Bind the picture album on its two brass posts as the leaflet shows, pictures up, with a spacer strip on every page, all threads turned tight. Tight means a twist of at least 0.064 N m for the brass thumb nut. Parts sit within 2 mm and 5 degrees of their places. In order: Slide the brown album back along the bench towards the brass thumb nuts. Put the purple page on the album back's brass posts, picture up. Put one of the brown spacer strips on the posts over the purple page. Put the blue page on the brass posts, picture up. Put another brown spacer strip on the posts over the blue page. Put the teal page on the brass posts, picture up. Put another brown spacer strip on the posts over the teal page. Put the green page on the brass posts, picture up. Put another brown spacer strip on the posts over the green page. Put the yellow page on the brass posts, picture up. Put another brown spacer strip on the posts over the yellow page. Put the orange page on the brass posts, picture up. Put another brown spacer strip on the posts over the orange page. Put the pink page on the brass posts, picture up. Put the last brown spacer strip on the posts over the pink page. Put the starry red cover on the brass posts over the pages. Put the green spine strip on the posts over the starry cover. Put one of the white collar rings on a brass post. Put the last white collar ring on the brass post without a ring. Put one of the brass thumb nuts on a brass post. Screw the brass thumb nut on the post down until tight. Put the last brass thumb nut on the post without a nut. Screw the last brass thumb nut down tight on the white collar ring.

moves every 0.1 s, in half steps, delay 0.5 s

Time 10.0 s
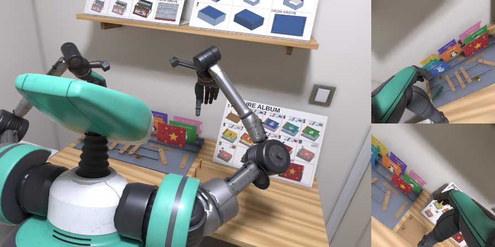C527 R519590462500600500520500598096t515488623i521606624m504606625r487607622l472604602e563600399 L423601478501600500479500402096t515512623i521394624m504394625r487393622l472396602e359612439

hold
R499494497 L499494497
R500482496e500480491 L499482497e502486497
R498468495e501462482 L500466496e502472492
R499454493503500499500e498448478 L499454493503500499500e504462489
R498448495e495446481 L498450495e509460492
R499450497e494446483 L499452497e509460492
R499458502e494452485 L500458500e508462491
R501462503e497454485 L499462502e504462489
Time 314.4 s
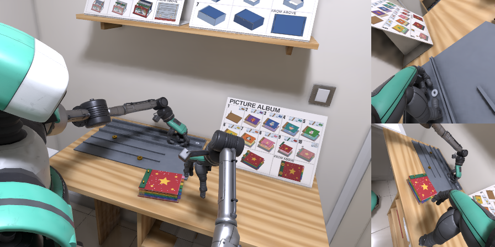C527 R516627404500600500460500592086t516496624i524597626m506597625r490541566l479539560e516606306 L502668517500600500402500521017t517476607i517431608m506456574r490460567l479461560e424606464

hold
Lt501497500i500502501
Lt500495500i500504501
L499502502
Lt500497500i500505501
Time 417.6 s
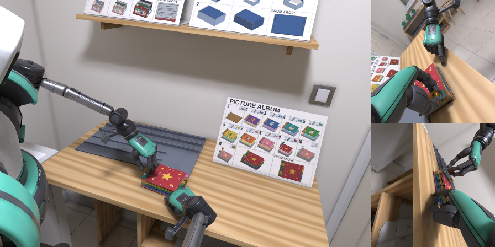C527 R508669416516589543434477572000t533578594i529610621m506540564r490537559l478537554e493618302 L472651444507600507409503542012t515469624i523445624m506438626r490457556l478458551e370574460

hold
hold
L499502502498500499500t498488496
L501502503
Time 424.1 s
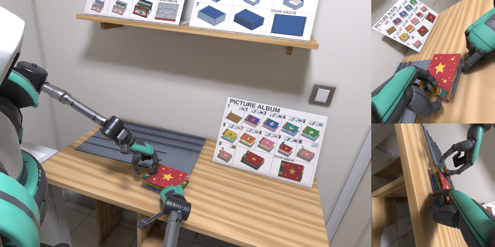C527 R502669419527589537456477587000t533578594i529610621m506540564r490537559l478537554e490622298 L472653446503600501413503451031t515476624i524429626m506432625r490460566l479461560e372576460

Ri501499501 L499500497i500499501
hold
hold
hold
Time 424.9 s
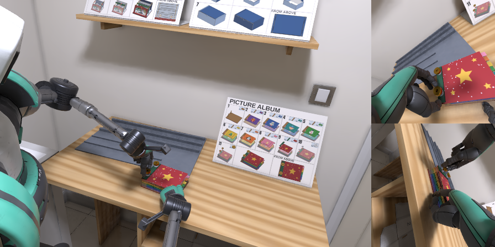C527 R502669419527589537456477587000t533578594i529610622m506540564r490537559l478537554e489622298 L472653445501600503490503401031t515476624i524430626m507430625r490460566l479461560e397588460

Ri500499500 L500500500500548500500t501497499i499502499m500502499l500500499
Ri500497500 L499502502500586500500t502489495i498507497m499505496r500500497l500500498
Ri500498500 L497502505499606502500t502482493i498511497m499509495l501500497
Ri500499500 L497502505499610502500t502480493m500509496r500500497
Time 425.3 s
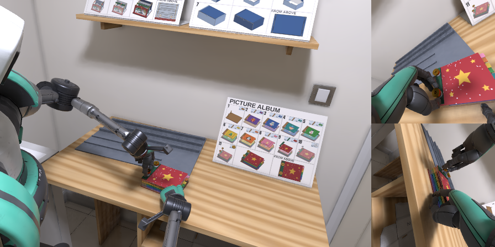C527 R502669419527589537456477587000t533578594i529610622m506540564r490537559l478537554e489622298 L474653446500600503490503401018t515470624i524437626m507437626r490460566l479461560e398588460

L497502505500606500500r500500497l501499497
L497502505497598501500t501479493i498510497m500509497r500500497
L497502505497586501500r500500497l500500498
R502500501 L497502505498572499500t501480493i498511496r500499497l500500498
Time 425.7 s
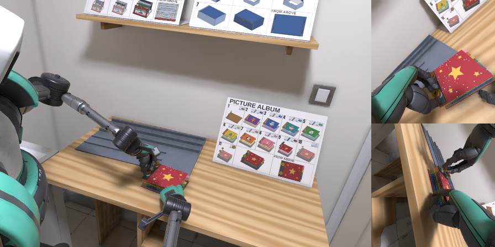C527 R502669419527589537456477587000t533578594i529610621m506540564r490537559l478537554e489622299 L474653446501600503449503414016t515469624i524438625m506438625r490460564l479461558e390585461

L497504505500564500500
L500504504499560502500r500499498l500499498
L500504504499560502500
L500502504497562501500
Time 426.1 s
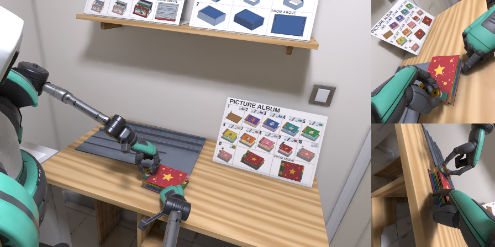C527 R502669419527589537456477587000t533578594i529610621m506540564r490537559l478537554e489622298 L474653446502600501404502472014t516468624i524438625m506439625r490460561l479460555e373576461

L500502504497564501500t500481493r500499499l500499499
Ri499498501 L500504504499570502500e543508509
L502504504499590502500
L503502502499606502500i498512496r500499499l500499499
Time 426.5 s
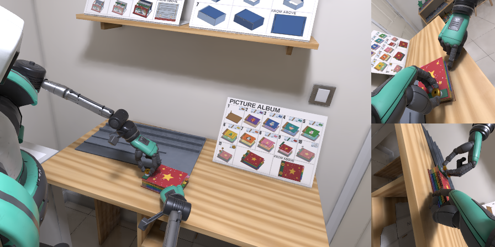C527 R502669419527589537456477587000t533578594i529610621m506540564r490537559l478537554e489622299 L474653446503600500402503519014t516468624i524438625m506439625r490459558l479460553e371575460

L503502502499612502500
L504502500498614503500
L504500500500614504500e614516486
L504500498501614503500
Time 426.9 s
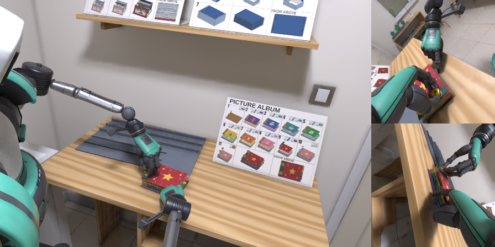C527 R502669419527589537456477587000t533578594i529610621m506540564r490537559l478537554e489622299 L474653446503600498424503565014t515467623i524437625m506439625r490458557l478459551e377576462

L504498498501614503500
L504498498500614504500e586498470
L504498498502614504500
L502498497502596504500t500488497i498507498m500506498
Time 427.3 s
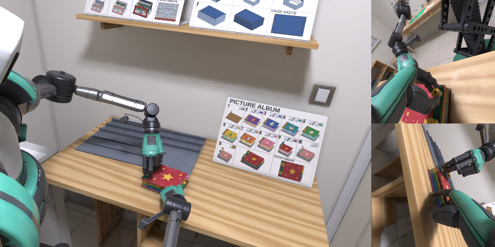C527 R502669419527589537456477587000t533578594i529609622m506540564r490537559l478537554e490622298 L475653447501600496496504600014t515467623i525438625m506439625r490458556l478458551e396582462

L501498498501550503500t500498500i500501500m500501500
Ri501500500 L502498501501496503500t500501500i500499500m500499500
L501500503502442501500t500501500i500499500m500498500e479500509
L499500502501404498500t500502499i500498499m500498499
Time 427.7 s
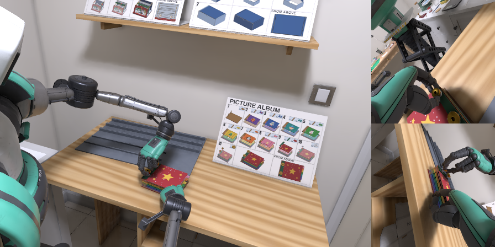C527 R502669419527589537456477587000t533578594i528609622m506540564r490537559l478537554e490622298 L475653446499600497571503570014t515467623i525438625m506439625r490458556l478458551e416583457

L499500502499390497500t500502500i500498500m500498500
L496502502498388499500t500505500i499494500m500494500r500501502l500501502e416498526
L496502502498388499500t501505501r500501504l500501503
L496500502499386497500i499497500l501502506
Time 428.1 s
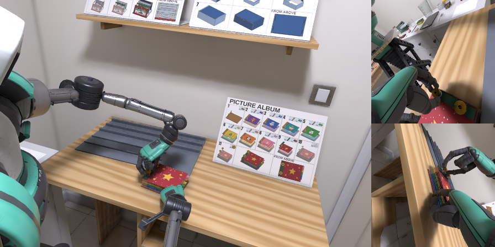C527 R502669419527589537456477587000t533578594i528609622m506540564r490537559l478537554e490622299 L475653446497600498585504553017t514469624i525436626m506437626r490458556l478458551e422583455

L495500502499386497500t500502500r500501506l500501504
L496498500499388497500l500500502
L496498500499390497500t500501500r500501505l500500502
L497498501499398497500r500500502
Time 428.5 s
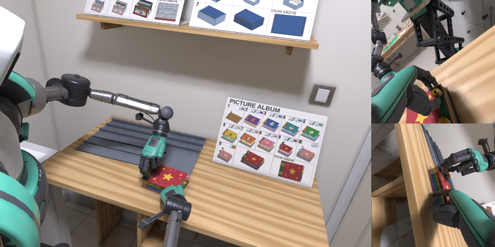C527 R502669419527589537456477587000t533578594i529610621m506540564r490537559l478537554e490622298 L475653447499600497521503598026t514473624i524431625m506432625r490458557l478459552e409583459

L498500499499416497500r500500502
Ri500500499 L498500496501430498500l501501502
L498500496501436498500
L499498497502438497500
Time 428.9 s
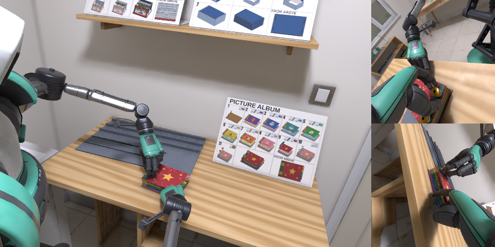C527 R502669419527589537456477587000t533578594i529610622m506540564r490537559l478537554e490622298 L474653447501600498442502582030t515475624i524430625m506430625r490460564l478460556e387580462

Ri500501500 L499500497501440498500
R500500500 L499498497499440497500
L501498498501438498500
Ri500498501 L501498498500426500500e520506505
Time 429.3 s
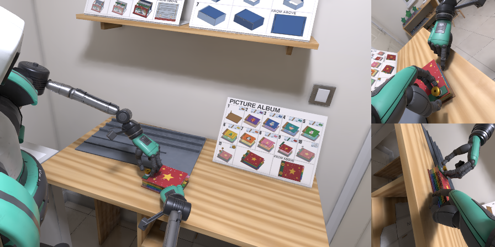C527 R502669419527589537456477587000t533578594i529610621m506540564r490537559l478537554e490622298 L474653447502600499406502534031t515476624i524430625m506430625r490460566l479461559e374576461

L503498499501414498500
L504496498502404497500
L502498497501394498500
L504498498503388499500e602544503
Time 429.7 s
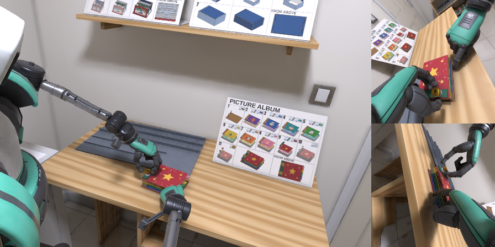C527 R502669419527589537456477587000t533578594i529611621m506540564r490537559l478537554e490622299 L474653446503600500400503491031t515476624i524430625m506430625r490460566l479461560e370575460

L504500498502388501500
L503498495502412501500
L500500496501456503500
Ri500499501 L498500499
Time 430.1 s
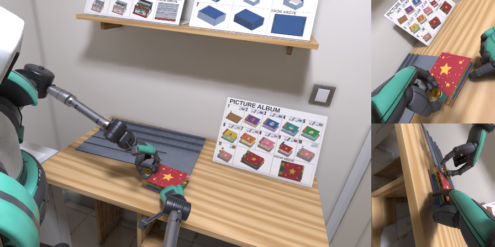C527 R502669419527589537456477587000t533578594i529610621m506540564r490537559l478537554e489622299 L474653446503600501426503432031t515476624i524430625m506430625r491460566l479461560e377578461

hold
Ri500498501
hold
Lt500498500i500503500m500503500
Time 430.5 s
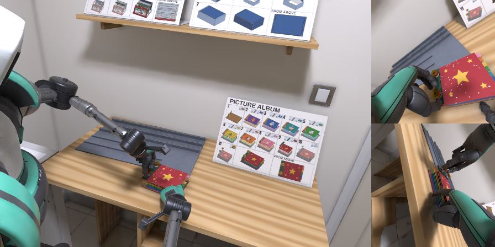C527 R502669419527589537456477587000t533578594i529610621m506540564r490537559l478537554e489622299 L474653446502600503487504401031t515476624i524430625m506430625r491460566l479461560e396587461

Lt500492500i500509500m500508500
L502500501t500489500i500512500m500512500
Lt500498500i500502500m500501500
L501500498500510500500t501492498i499503499m500503498r500500498l500500499
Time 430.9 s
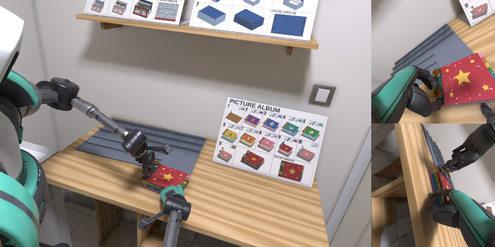C527 R502669419527589537456477587000t533578594i529610622m506540564r490537559l478537554e489622298 L474653446501600503488503401031t515476624i524430625m506430625r490460566l479461560e398588460

L500500500500548500500t502483494i498506497m500507496r500500497l500500497
L498500503499586502500t502479492i498510496m500510495
L497500505499606502500r500500497l501500497
L497500505500610500500t501479493i499510497m499511496r500500497
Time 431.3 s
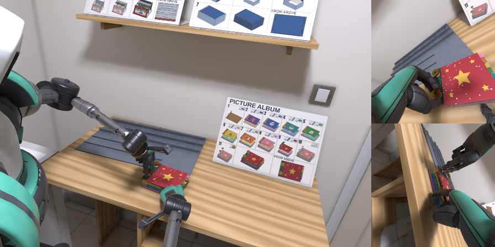C527 R502669419527589537456477587000t533578594i529610622m506540564r490537559l478537554e489622298 L474653446501600503488503401017t515470625i524438626m506438626r491460566l479461560e398588460

L497500505500602500500l501499498
L497502505499596502500r499500497l500500498
L499502506499586502500l500500498
L499502506498572499500r500500497l500500498
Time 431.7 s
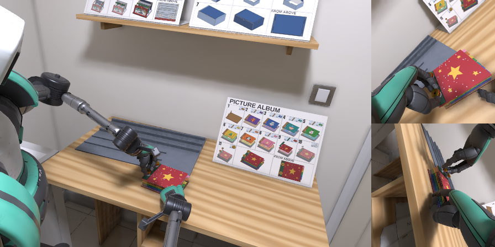C527 R502669419527589537456477587000t533578594i529610622m506540564r490537559l478537554e489622298 L474653446501600502448503415015t516468624i523438625m506438624r491460564l479461557e390584461

L499502506498562499500
L499502506498560499500
L501502507500562500500r500499499l500499499
Ri501498500 L502502505499562502500
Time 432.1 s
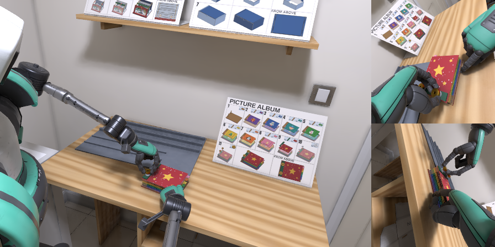C527 R502669419527589537456477587000t533578594i529610622m506540564r490537559l478537554e489622299 L474653446502600501404502473014t516468624i524438625m505438625r490460560l479461554e373577461

L502502504499562502500e528504507
L502504504499568502500t499481493i498511496r499499499l500499499
L502502504499588502500
L503502502497606501500
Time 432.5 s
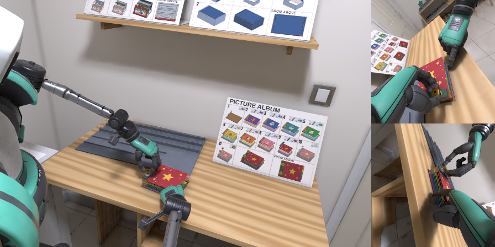C527 R502669419527589537456477587000t533578594i529610622m506540564r490537559l478537554e489622299 L474653446503600499402503519014t516467624i524438625m505438625r491460558l479460552e371575460

L504502500497612501500r500498499e602522503
L504500500499612502500
Ri500499501 L505500498501614503500
L505500498501614503500
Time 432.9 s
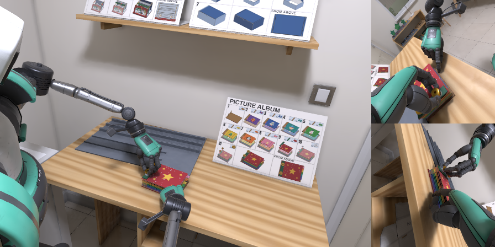C527 R502669419527589537456477587000t533578594i529609621m506540564r490537559l478537554e489622299 L474653447502600499423503564014t516467624i525438625m505439625r490459557l478459551e377576462

L505498498500614504500e603504473
Ri500499500 L505498496500614504500
L505498496501612503500
L502496497501598503500t501487496i498507498m500506498e551490478
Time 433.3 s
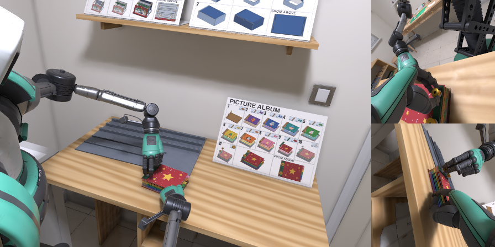C527 R502669419527589537456477587000t533578594i529609621m506540564r490537559l478537554e490622299 L474653447501600497494503600013t515467624i525438625m505439625r490457556l478459551e396581462

Ri499500500 L501496498501556503500t500497499i499502499m500502499
L501498498501504503500t500501500i500499500m500499500
L499500502502446501500t500501500i500499500m500499500
L499500502501406498500t500501500i500498500m500498500
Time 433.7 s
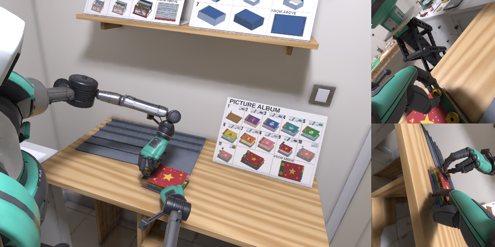C527 R502669419527589537456477587000t533578594i529609621m506540564r490537559l478537554e490622298 L475654446498600497570503572013t514467624i525438625m505439625r490457556l478459551e416582457

L496500502501390498500t500502500i500498500m500498500e434502527
L496500502499388497500t501506500i500494500m500495500r500501502l500501501
L496500502499386497500i499494500m501495500r500503503l500502505
L496500502499386497500t501504500i499496500r500501505l501502505e396488521
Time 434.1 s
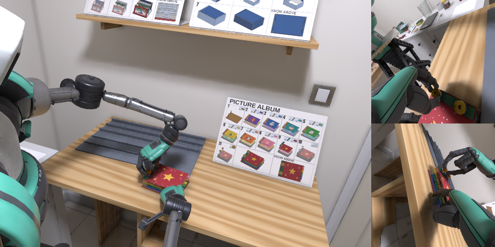C527 R502669419527589537456477587000t533578594i528610621m506540564r490537559l478537554e490622299 L475654446497600498586504551017t514469624i525437625m505437625r490457556l478459551e423582454

Ri500500501 L496500502499386497500i499499500r500501503l501502504
L497500501498388496500t500501500r500500502l501500504
Ri501500500 L496500500499390497500r500500502
Ri501501499 L496500500499394497500r500500502l500500503
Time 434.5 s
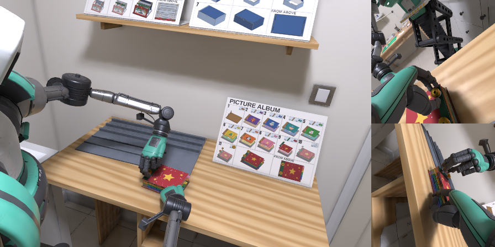C527 R502669419527589537456477587000t533578594i528610621m506540564r490537559l478537554e490622298 L475653447499600497523503597025t514473624i525432625m505433625r490458557l478459552e410582459

Ri501501499 L497500498499412497500r500500502
L498498499500428496500r500500502l500500501
L498498499502436497500r500500502
Ri500499500 L499498497501438498500r500500502
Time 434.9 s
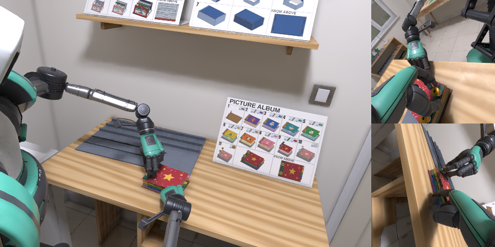C527 R502669419527589537456477587000t533578594i528610622m506540564r490537559l478537554e490622298 L475653447501600498444503583030t515475624i524430625m506430625r490459561l479461558e388579462

L499500497498438499500
Ri500499501 L499500497499440497500
L501498498501438498500
L501498498503428499500
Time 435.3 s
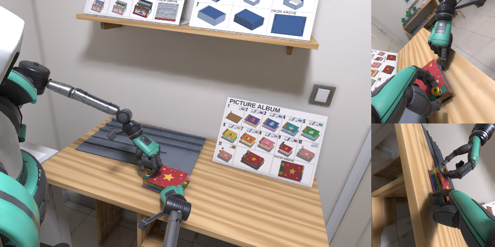C527 R502669419527589537456477587000t533578594i529611621m506540564r490537559l478537554e489622299 L474654447503600499406503534030t515476624i524430625m506430625r490459564l479461560e374575461

L503498499501414498500
L504498498501404498500e557526509
Ri500501500 L504498498501396498500
L504496498503390499500
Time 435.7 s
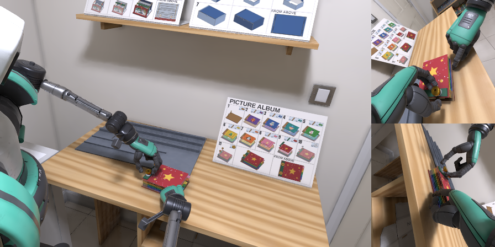C527 R502669419527589537456477587000t533578594i529610621m506540564r490537559l478537554e489622299 L474654446503600500400503491030t515476624i524430625m506430625r490459566l479461560e371575460

Ri501499500 L502498497502386501500e612546492
L500500496502408501500
L500498496502452501500
Ri500500499 L499500497501484503500
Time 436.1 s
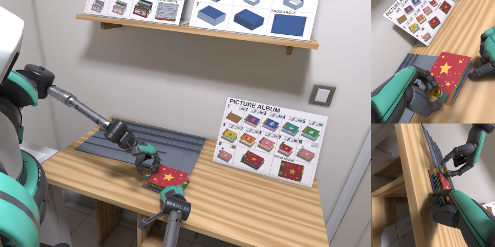C527 R502669419527589537456477587000t533578594i529610622m506540564r490537559l478537554e490622299 L474653446503600501426503433030t515476624i524430625m506430625r490459566l479461560e377579461

Ri500499500
hold
Ri500498500
L500500500t500499500i500501500m500502500
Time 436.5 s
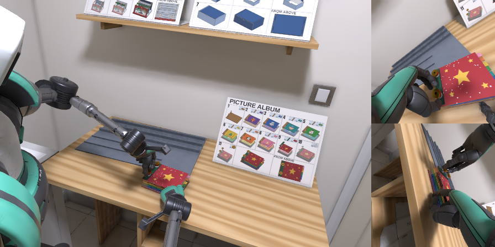C527 R502669419527589537456477587000t533578594i529611621m506540564r490537559l478537554e489622299 L474653446502600503488503401030t515476624i524430625m506430625r490459566l479461560e397587461

Ri500498501 L502500501t500494500i500507500m500508500
Ri500498501 L503500499t500489500i500511500m500512500
L503500499500502500500t500490500i500511500m500505500
L500500500500508500500t500502500i500502500
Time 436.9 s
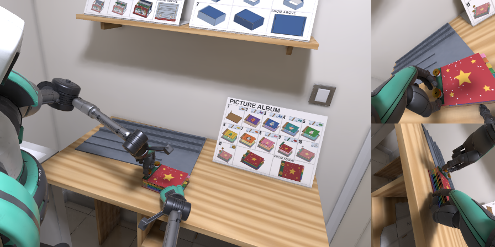C527 R502669419527589537456477587000t533578594i529611621m506540564r490537559l478537554e489622299 L474653446501600503491503401030t515476624i524430625m506430625r490459566l479461560e399588460

L499500502499544502500t501494498i499502499m500505498l500500499
Ri500498501 L498502503499584502500t502486495i498505497m500508496r500500497l501500497
L498500503500606500500t502483494i499506497m500509496
L496502502500610500500t501482494i499507497r500500497l501499497
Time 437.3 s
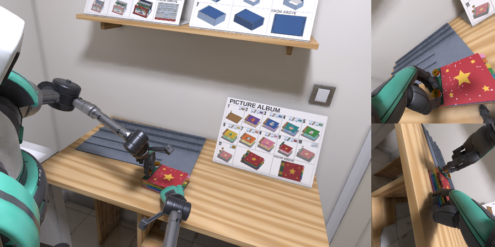C527 R502669419527589537456477587000t533578594i529609621m506540564r490537559l478537554e489622299 L475653446501600503490503401017t515470624i524437626m506438626r490459566l479461560e400588460

Ri500499501 L498500503499606502500t501480493i499508497m499509496r500500497l501500497
L498502503499600502500i498510497m499510496l500500498
Ri500500501 L498502503498588499500r500500497l500500498
L497502505498574499500t500481493l500500498
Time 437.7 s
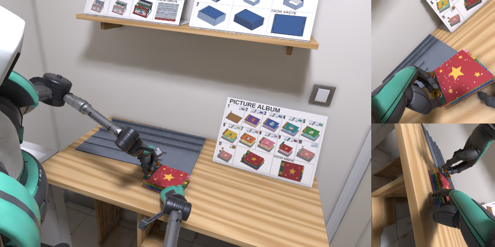C527 R502669419527589537456477587000t533578594i529609621m506540564r490537559l478537554e489622299 L475653446501600503451503413015t516469624i523438625m506439625r490459564l479461558e391585461

Ri500501500 L499502506498564499500r500499497l500499498
Ri499497501 L500502504497562501500
L500502504499562502500
L500502504500562500500t499482494r499499498l500499499
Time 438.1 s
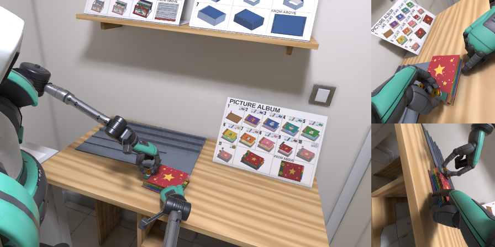C527 R502669419527589537456477587000t533578594i529610622m506540564r490537559l478537554e489622299 L475653446502600501404502471014t516468623i524438625m505440625r490459561l479461555e374577461

Ri500498500 L502502505500562500500e528502507
L502502504499568502500
Ri501499499 L502502504499586502500
Ri501500499 L503502502499602502500
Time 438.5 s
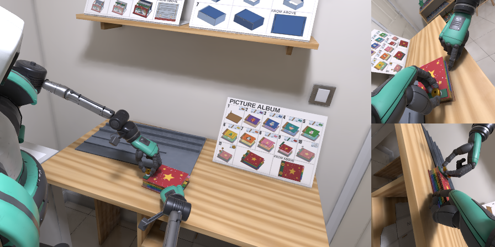C527 R502669419527589537456477587000t533578594i528610622m506540564r490537559l478537554e490622298 L475653446503600499402503518014t516468623i524438625m505440625r490459558l479460553e372575461

L504500500499610502500
L504500500498612503500
L504500500498614503500e614516486
L505500498499614502500
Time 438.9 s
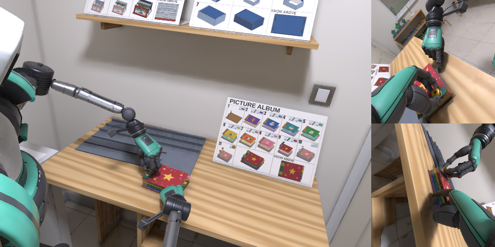C527 R502669419527589537456477587000t533578594i528609622m506540564r490537559l478537554e490622298 L475653446503600499422503563014t516468623i524438625m505440625r490458556l478459552e378576462

Ri501500501 L505498498501614503500
L504498498501614503500e590500471
Ri500498501 L504498498501614503500
Ri500499500 L504496498502602504500t499487496i498508498m500507498r500499500
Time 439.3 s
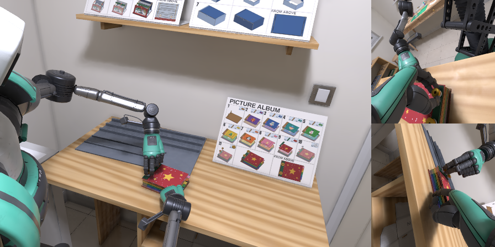C527 R502669419527589537456477587000t533578594i529609621m506540564r490537559l478537554e490622299 L475653447501600497491503600014t516468623i524438625m505440625r490458556l478459552e396581462

L504496498502560504500t500496499i500502499m500502499r500499500
L501498498502508501500t500501500i500499500m500500499r500501500
L500500500500452500500t501501500i500498500m500499500r500501500e482498508
L499500502500410500500t500501500i500498500m500498500
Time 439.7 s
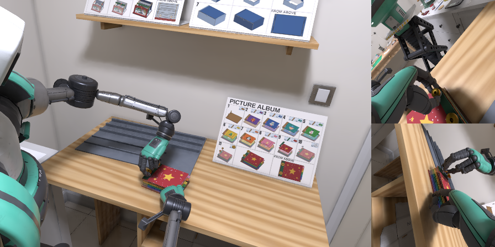C527 R502669419527589537456477587000t533578594i529610621m506540564r490537559l478537554e490622299 L475654446499600497568503573014t515468623i524438625m505440625r490458556l478459552e416583457

L498500503501392498500t501502500i500498500m500498500
Ri500499501 L496500502499388497500t500505500i500495500m500493500r500500502l500501501e417500529
L496500502499386497500t500505500m501494500r500502503
L496500502499386497500r500501506l501501505
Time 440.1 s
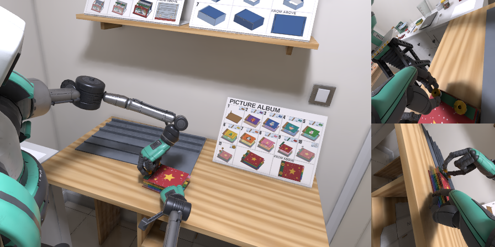C527 R502669419527589537456477587000t533578594i529610621m506540564r490537559l478537554e490622299 L476654446497600498586503551017t515469624i524436625m505438625r490458556l478459552e423582454

L496500502499388497500i499499500r500501504l501501505
L496500502499388497500t500501501l500501503e396474510
L497500501499388497500r500500502l500500502
L496500500500394496500r500499503l500500502
